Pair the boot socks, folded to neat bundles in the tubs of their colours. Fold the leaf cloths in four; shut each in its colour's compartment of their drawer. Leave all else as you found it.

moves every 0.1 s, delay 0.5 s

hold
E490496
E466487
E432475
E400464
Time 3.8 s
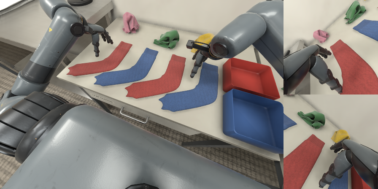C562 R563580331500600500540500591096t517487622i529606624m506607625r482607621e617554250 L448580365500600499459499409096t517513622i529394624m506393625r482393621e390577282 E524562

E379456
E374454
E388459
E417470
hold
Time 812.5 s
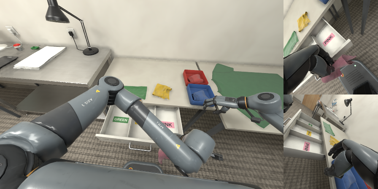C550 R605625324485598511419482556042t516517623i526576625m506576625r487540567e625566224 L540634269480589460491458410000t517459623i524444625m506445624r486458556e469565310 E506550

L501512505
L501513507
L500512507
L500510507
L501507508500500499500
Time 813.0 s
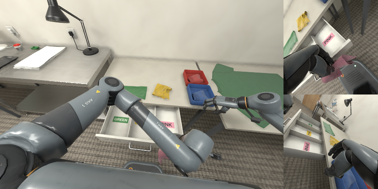C550 R605625324485598511419482556042t516517623i526576625m506576625r487540567e625566224 L540636270480589460491457410000t517459623i524444625m506445624r486458556e469566310 E506550

L501505510
L501505511501500499500e497497502
L501505512e497496502
L501504513501500499500
L501503513501499498500
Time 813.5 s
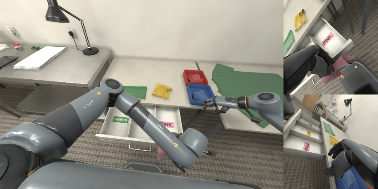C550 R605625324485598511419482556042t516517623i526576625m506576625r487540567e625566224 L541642274480589460491457410000t517459623i524444625m506445624r486458556e468568309 E506550

L501503513
L500503514501499499500
L500503513501500499500
L501504512501500499500
L501504512
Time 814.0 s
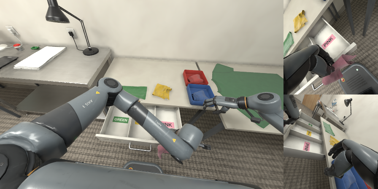C550 R605625324485598511419482556042t516517623i526576625m506576625r487540567e625566224 L542645280482590461490459410000t517459623i524444625m506445624r486458556e467567310 E506550

L501504513500499498500
L501504513
L501503513
L501503513501500499500
L501503513
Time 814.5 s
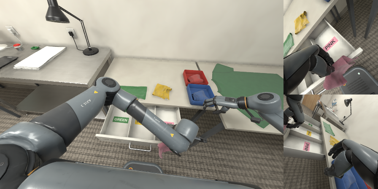C550 R605625324485598511419482556042t516517623i526576625m506576625r487540567e625566224 L542647287484591462490460409000t517459623i524444625m506445624r486458556e464567310 E506550

L501504513500499499500
L501503512500499498500e499498501
L501503512
L501503512
L501503510500500499500
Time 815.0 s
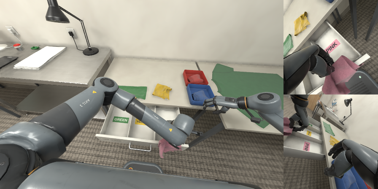C550 R605625324485598511419482556042t516517623i526576625m506576625r487540567e625566224 L543649294486592462490461409000t517459623i524444625m506445624r486458556e462567311 E506550

L501502508
L500502506
hold
hold
hold
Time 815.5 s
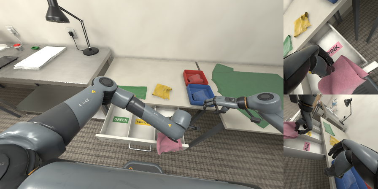C550 R605625324485598511419482556042t516517623i526576625m506576625r487540567e625566224 L544651301488592462490461408000t517459623i524444625m506445624r486458556e462567311 E506550

hold
hold
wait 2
L500500504
L501501507500499499500
L501502510
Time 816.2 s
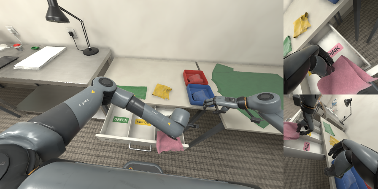C550 R605625324485598511419482556042t516517623i526576625m506576625r487540567e625566224 L544652303489592462490461408000t517459623i524444625m506445624r486458556e461567311 E506550

L501504512
L501505513501500499500
L502505513
L501505513500499499500
L501506512500499499500
L501506511
L502506511500500499500
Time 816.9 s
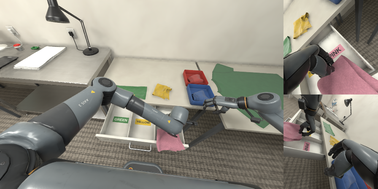C550 R605625324485598511419482556042t516517623i526576625m506576625r487540567e625566224 L544653307490592462490461408000t517459623i524444625m506445624r486458556e461568311 E506550

L502506511500499498500e502500500
L502507510
L501508509
L501509509500499499500
L501509510500499498500
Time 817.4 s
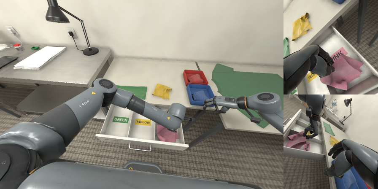C550 R605625324485598511419482556042t516517623i526576625m506576625r487540567e625566224 L545656313492592463490462408000t517459623i524444625m506445624r486458556e461569310 E506550

L501510510
L500511509501500499500
L501511508
L501510507500500499500
L501510507
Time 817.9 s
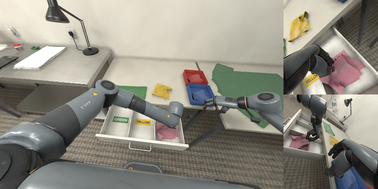C550 R605625324485598511419482556042t516517623i526576625m506576625r487540567e625566224 L546660319494592462491462408000t517459623i524444625m506445624r486458556e462570310 E506550

L501511507
L501512506
L501513505
L501512506
L501510505
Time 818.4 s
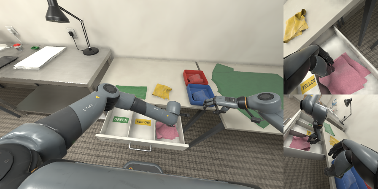C550 R605625324485598511419482556042t516517623i526576625m506576625r487540567e625566224 L547666324496593462490462408000t517459623i524444625m506445624r486458556e463574308 E506550

L500509504
L500508503
L500506502
L500503501
hold
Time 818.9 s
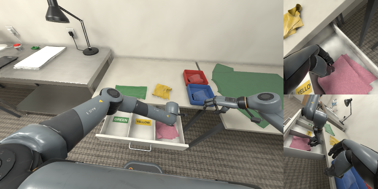C550 R605625324485598511419482556042t516517623i526576625m506576625r487540567e625566224 L548672327496593462490462408000t517459623i524444625m506445624r486458556e466577305 E506550

hold
hold
hold
hold
hold
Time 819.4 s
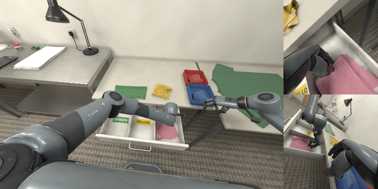C550 R605625324485598511419482556042t516517623i526576625m506576625r487540567e625566224 L548676329496593462490462408000t517459623i524444625m506445624r486458556e468580304 E506550

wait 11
L500500500501500500500t504475488
L500500501502500500500t503482492i499511496m500508496r500500502
L500499501503500499500t501499499i500500499m500498500r500502506
L500499501503500499500t500505501i500498500m500497501r500501507e499497502
L499500502503500500500t500512501i501492500m500491501e501497502
L500500501503500500500t500518501i501486500m500486501r500501505
Lt500512500i501490500m500490500
Lt500505500
Lr500500501
